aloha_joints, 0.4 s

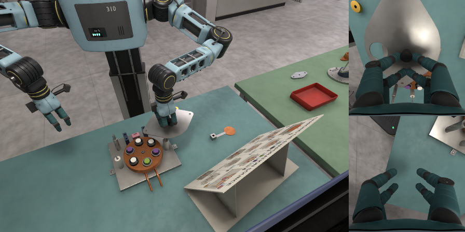R joints 108 51 -119 116 94 -72 19, 424 -194 1029, 0 0 -100, 74 67 0, 38, tips 18 -27 131, 19 27 131, -19 28 131, -19 -27 131. L joints 60 50 -69 107 -107 94 74, 442 199 986, -5 -1 -100, 93 36 -5, 17, tips 18 16 130, 19 -18 131, -19 -6 126, -19 5 126. Torso joints 806. Base. Camera 955 197 1555, -69 5 -72, 11 99 -3
[1.042, 0.871, -1.207, 1.868, -1.862, 1.632, 1.295, 0.15, 0.018, 0.016, 0.130, 0.019, -0.018, 0.131, -0.019, -0.006, 0.126, -0.019, 0.005, 0.126, 1.892, 0.897, -2.074, 2.023, 1.645, -1.262, 0.332, 0.34, 0.018, -0.027, 0.131, 0.019, 0.027, 0.131, -0.019, 0.028, 0.131, -0.019, -0.027, 0.131, 0.806, 0.000, 0.000, 0.000]

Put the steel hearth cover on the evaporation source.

[1.161, 0.489, -1.240, 1.474, -1.895, 1.679, 1.251, 0.02, 0.018, -0.002, 0.122, 0.019, 0.013, 0.114, -0.019, 0.010, 0.118, -0.019, -0.011, 0.117, 1.892, 0.900, -2.074, 2.026, 1.644, -1.261, 0.332, 0.35, 0.018, -0.027, 0.131, 0.019, 0.028, 0.131, -0.019, 0.028, 0.131, -0.019, -0.027, 0.131, 0.806, 0.000, 0.000, 0.000]
